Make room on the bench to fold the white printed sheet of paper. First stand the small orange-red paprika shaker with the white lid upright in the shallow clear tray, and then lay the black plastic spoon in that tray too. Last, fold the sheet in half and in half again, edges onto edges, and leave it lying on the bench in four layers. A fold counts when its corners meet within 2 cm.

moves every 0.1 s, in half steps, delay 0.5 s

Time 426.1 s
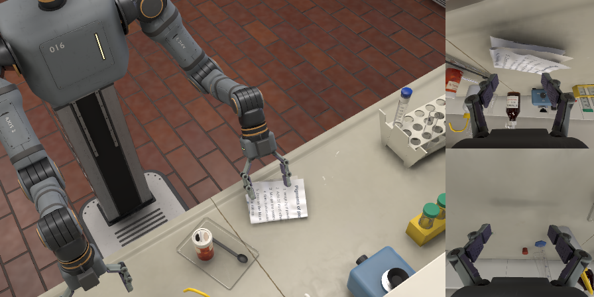C551 R417754354514596477585500553106e372741426 L508768431520584450590504543083e464760519

L548506495503424521500
L549506493502424519500
L549506493500424518500
L545508492500428518500
L541514493499434520500
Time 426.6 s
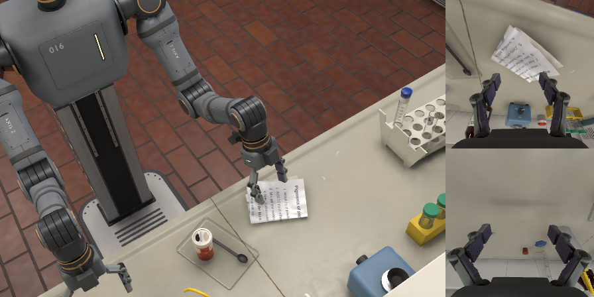C551 R417754353514596477585500553106e372741426 L510765429519596478565504576077e463753500

L530526496499454520500
L516538500498472518500
L508546502499488514500
L502550502498496510500
L500542502499500506500
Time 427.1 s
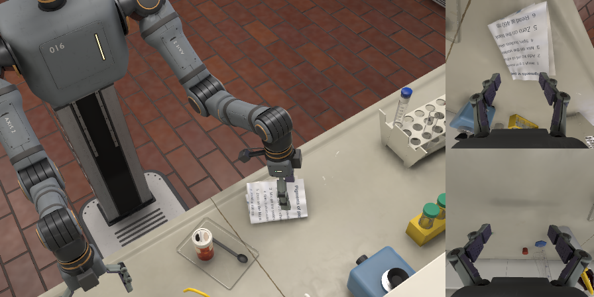C551 R417754353514596477585500553106e372741426 L520767427513599490515508599077e471745494

L498532502
L498522502
L498518502500500500496
L497510503
L499504506500500500492
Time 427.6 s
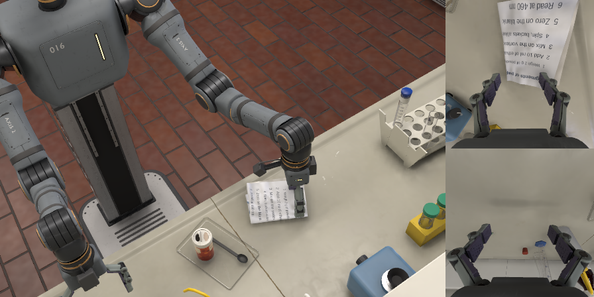C551 R417754354514596477585500553106e372741426 L525775426502600492491508599077e475740493

L498500508
L498502508500500500492
L498504508504500501500
L499506506508500500494
L497506505510502500500
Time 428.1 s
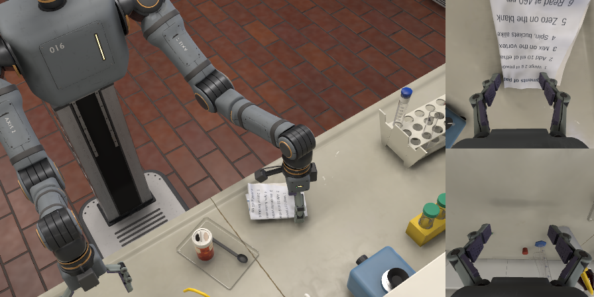C551 R417754354514596477585500553106e372741426 L525781426501600492491508599074e475741494

L497506505508502500495
L496504507
L498504508502500500490
hold
L499504506500500500505
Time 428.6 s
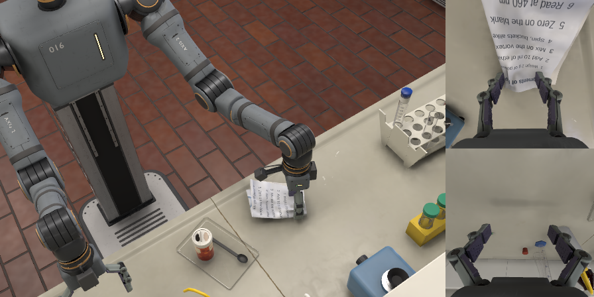C551 R417754354514596477585500553106e372741426 L525780427501600494491506599062e475741493

hold
hold
hold
L498502502500500500497
hold
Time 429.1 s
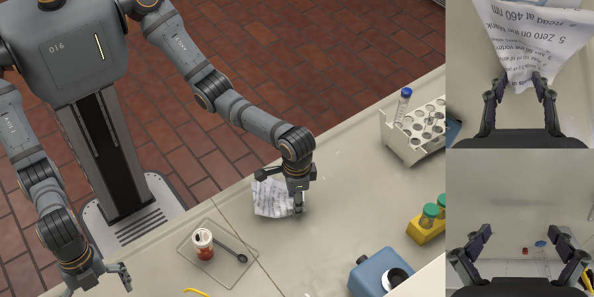C551 R417754354514596477585500553106e372741426 L524780428501600498492502600051e475740492

L498502502498500500496
hold
hold
hold
hold
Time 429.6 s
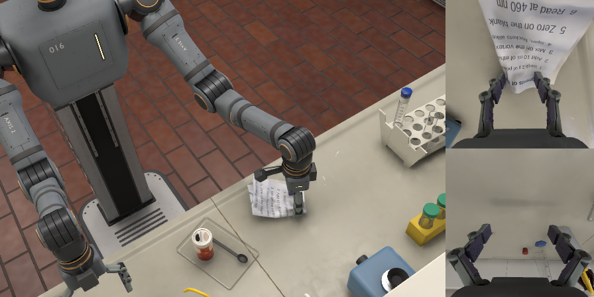C551 R417754354514596477585500553106e372741426 L524780428501600498492502600059e475740492

L499504504500500502497
L499502506498500502492
L499502506
L499502506496500499500
hold
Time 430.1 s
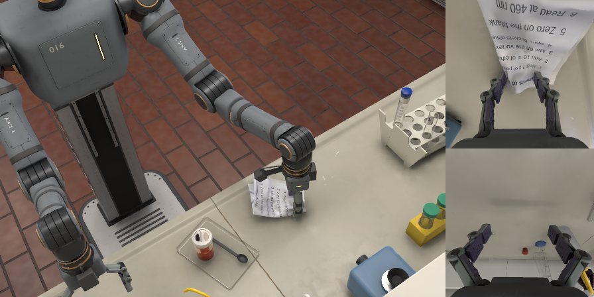C551 R417754354514596477585500553106e372741426 L524780428501600498492502600056e475740492

L497504503498500500509
L498504500500500500500
L499504496502500500519
L498506491
L499504487502500500522
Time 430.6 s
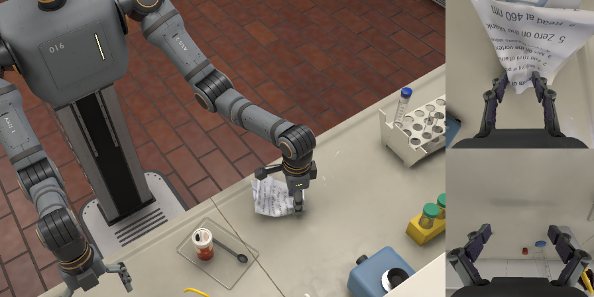C551 R417754354514596477585500553106e372741426 L525780429500600497492503600050e475740493

L499502487
L499500487502500498512
L499500487
L499498487502500498512
L500488492501500494500
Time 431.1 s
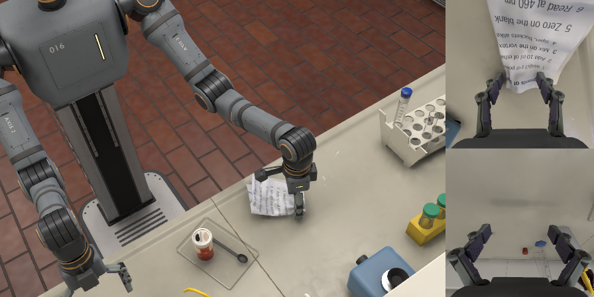C551 R417754354514596477585500553106e372741426 L525781428500600498492502600071e475740492

L499478496502500490507
L496472499501500488500
L494468501501500488500
L493458503501500488500
L493446505501500488500
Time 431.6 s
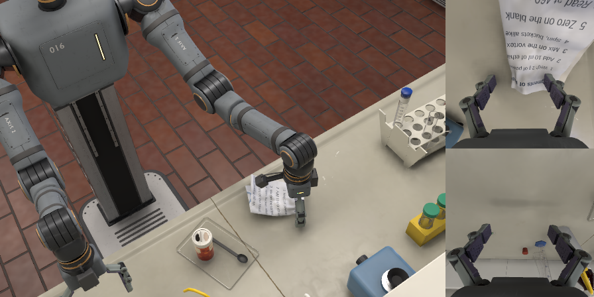C551 R417754354514596477585500553106e372741426 L525781424501600500492500600095e475737488

L493448503501500488500
L493460503
L494478501501500494500
L496488501
L498494502
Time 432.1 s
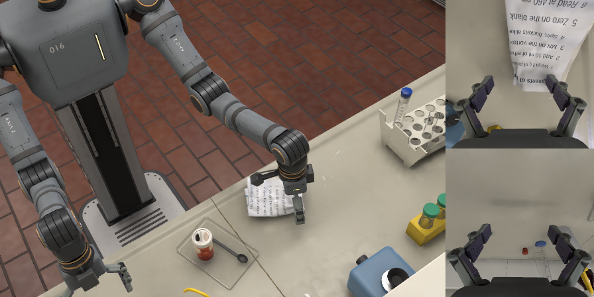C551 R417754354514596477585500553106e372741426 L524774424510599500492500600100e472738488

hold
hold
hold
R498494502 L500494502
R498480502e500480498 L500480502e501476496
